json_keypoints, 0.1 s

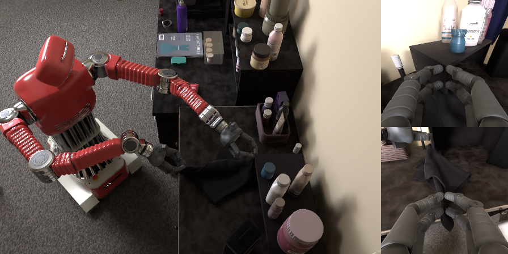R 776 133 83, 67 46 -59, 57 -82 0, 0, tips 18 -8 147, 18 8 146, -18 9 147, -18 -10 147. L 971 345 143, 98 0 -21, 0 -100 -1, 5, tips 18 10 147, 18 -11 147, -18 -10 146, -18 10 146. Camera 1248 -284 1300, -39 40 -83, 72 70 0
{"right": {"points": [695.6, 77.5, 153.1, 769.8, 140.9, 82.6, 781.2, 124.5, 82.7], "thumb": [18.4, -7.7, 146.6], "index": [18.4, 8.1, 146.5], "middle": [-18.4, 8.9, 146.6], "ring": [-18.4, -9.6, 147.1]}, "left": {"points": [854.2, 345.5, 168.3, 971.4, 332.9, 142.7, 971.5, 357.7, 142.9], "thumb": [17.8, 9.9, 146.8], "index": [18.4, -10.9, 146.7], "middle": [-18.4, -10.3, 146.3], "ring": [-18.4, 10.3, 146.2]}}

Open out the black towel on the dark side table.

{"right": {"points": [697.2, 79.0, 151.8, 770.4, 143.8, 81.2, 783.8, 124.5, 81.3], "thumb": [18.4, -11.2, 146.7], "index": [18.4, 11.1, 146.5], "middle": [-18.4, 9.9, 145.6], "ring": [-18.4, -9.6, 145.1]}, "left": {"points": [854.8, 346.0, 167.9, 971.9, 334.5, 142.1, 972.0, 357.5, 142.2], "thumb": [18.2, 8.2, 146.5], "index": [18.4, -10.5, 145.9], "middle": [-18.4, -10.2, 146.0], "ring": [-18.4, 10.7, 146.0]}}
